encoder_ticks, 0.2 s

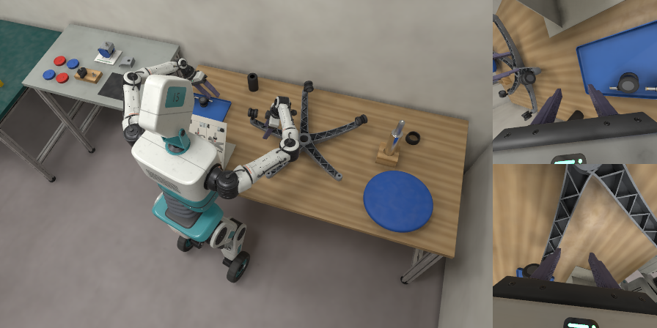R joints 81 26 -93 64 106 -75 100, 539 -108 127, -14 31 -94, -91 -42 0, 70. L joints 95 48 -119 66 -40 55 4, 588 265 159, 15 -54 -83, -8 83 -56, 66. Torso joints 367. Base. Camera -418 -763 1806, 38 33 -87, 53 -84 -9
2968,2343,986,2781,3250,1191,3188,70,3124,2589,697,2796,1595,2678,2095,66,367,0,0,2048

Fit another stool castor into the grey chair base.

2982,2371,966,2828,3263,1180,3134,70,3137,2598,681,2797,1574,2678,2006,67,366,0,0,2048
